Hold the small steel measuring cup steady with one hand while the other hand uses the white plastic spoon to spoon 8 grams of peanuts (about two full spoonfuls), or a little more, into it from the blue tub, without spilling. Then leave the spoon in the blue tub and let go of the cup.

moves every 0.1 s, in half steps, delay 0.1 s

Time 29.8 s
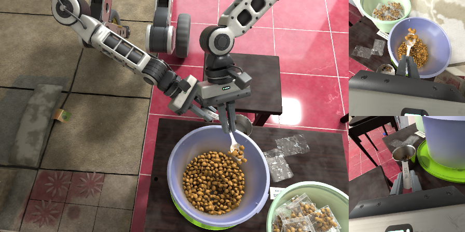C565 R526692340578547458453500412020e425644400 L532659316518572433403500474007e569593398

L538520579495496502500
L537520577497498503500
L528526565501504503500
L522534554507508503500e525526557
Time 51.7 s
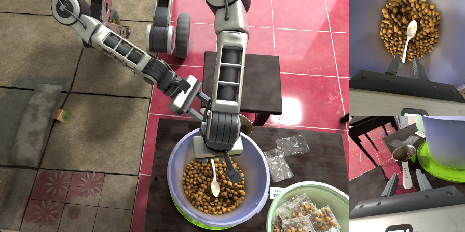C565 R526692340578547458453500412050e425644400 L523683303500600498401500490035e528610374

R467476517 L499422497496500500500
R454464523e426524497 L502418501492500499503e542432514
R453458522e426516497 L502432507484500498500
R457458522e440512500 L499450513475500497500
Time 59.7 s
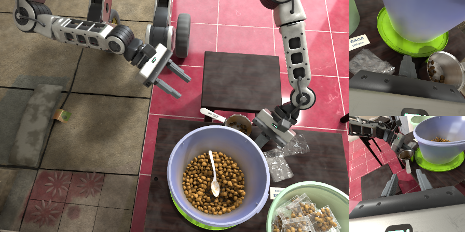C565 R505671351578547458453500412050e395651401 L552701312443564448433500574000e565629400

hold
hold
hold
hold
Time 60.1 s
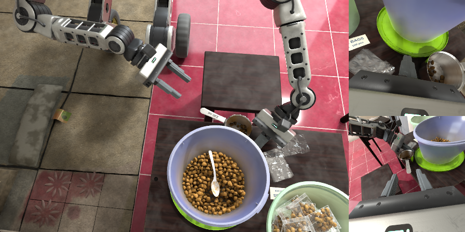C565 R505671351578547458453500412050e395651401 L552701312443564448433500574000e565629400

hold
L504494501
L505484504
L508472507
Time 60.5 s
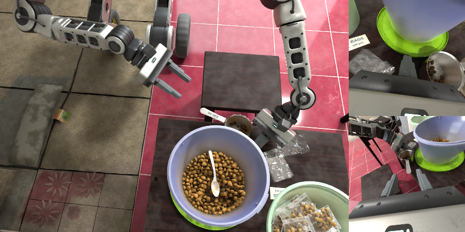C565 R505671351578547458453500412050e395651401 L552700312443564448433500574000e565629400

L512462509
L511458511
L509460510
L508470507
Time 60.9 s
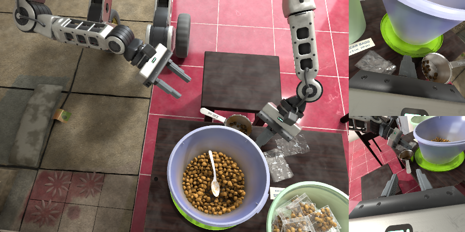C565 R505671351578547458453500412050e395651401 L554693314443564448433501574000e571623404

L507480505
hold
hold
L500500500
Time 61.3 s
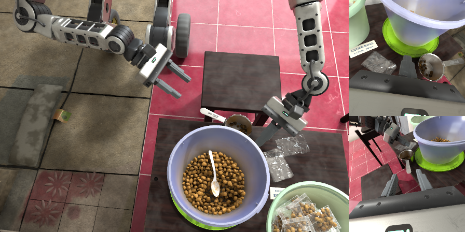C565 R505671351578547458453500412050e395651401 L556688315443564448433500574000e573620407

hold
hold
hold
L504494495e497492490
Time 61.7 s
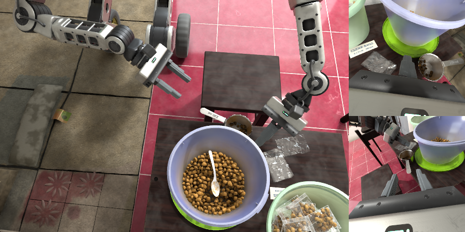C565 R505671351578547458453500412050e395651401 L556688315443564448433500574000e573620407

L511486487
L519478479
L522476476
L519476479
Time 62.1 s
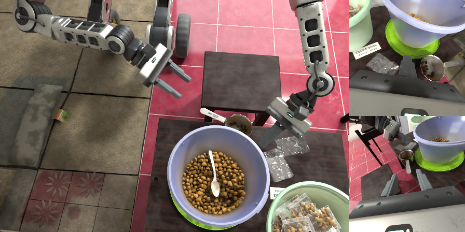C565 R505671351578547458453500412050e395651401 L558686313443564448433500574000e572619404

L512484485
L506492491
hold
hold
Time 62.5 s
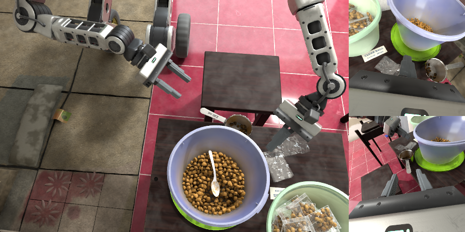C565 R505671351578547458453500412050e395651401 L561682310443564448433500574000e569619401

hold
L508500507
L518500515
L532498528
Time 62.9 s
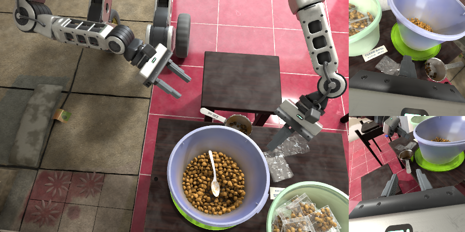C565 R505671351578547458453500412050e395651401 L562682311443564448433500574000e570619401

L541496538
L546496542
L542496540
L533496530
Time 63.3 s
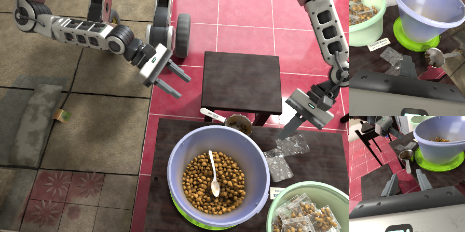C565 R505671351578547458453500412050e395651401 L571681318443564448433500574000e574618406

L521498519
L509500510
hold
hold
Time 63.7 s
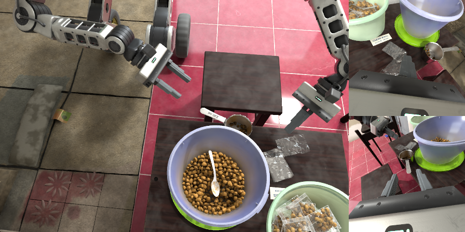C565 R505671351578547458453500412050e395651401 L575680322443564448433500574000e576617410

hold
L501500498500500500540
L501500498500500500540
L500500500500500500540
L500500500500500500540
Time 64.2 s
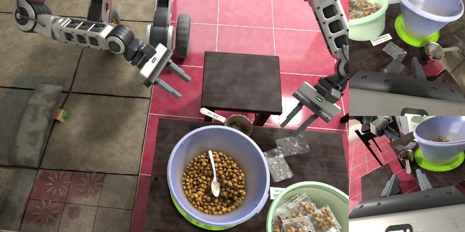C565 R505671351578547458453500412050e395651401 L575681322443564448433500574040e576617409

hold
hold
hold
hold
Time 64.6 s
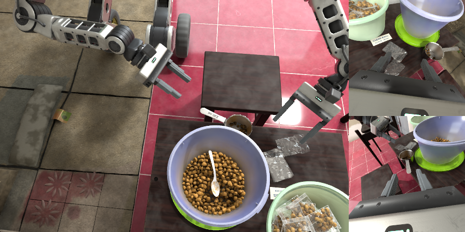C565 R505671351578547458453500412050e395651401 L575681322443564448433500574080e576617409

hold
hold
hold
hold
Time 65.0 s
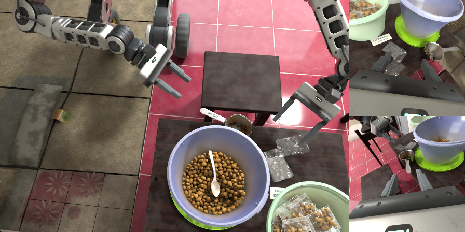C565 R505671351578547458453500412050e395651401 L575681322443564448433500574080e576617409

hold
hold
hold
hold
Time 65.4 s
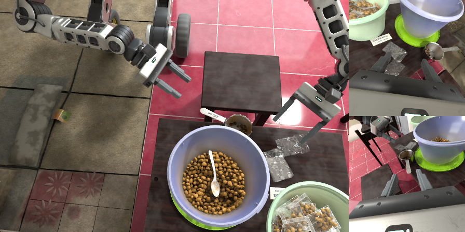C565 R505671351578547458453500412050e395651401 L575681322443564448433500574080e576617409

done
